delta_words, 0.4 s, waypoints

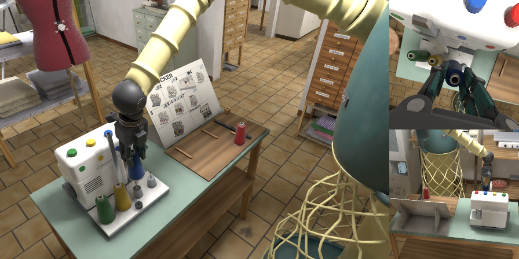R -197 567 608, -13 98 12, 68 0 73, 35. Camera 794, 0 61 79, 100 0 0

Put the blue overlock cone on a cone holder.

R left 8 down 78 near 2 tipaway 0 close 8
